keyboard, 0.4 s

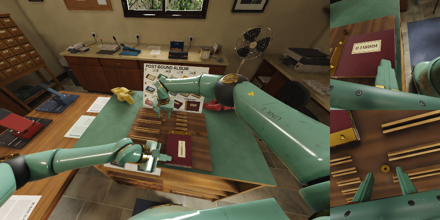R -7 502 439, 0 100 -1, -99 0 14, 48. L 15 515 194, 76 64 12, -22 43 -87, 0. Base. Head -7 46. Camera 571, 0 72 70, 100 0 0

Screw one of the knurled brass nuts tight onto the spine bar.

R> a1 f4
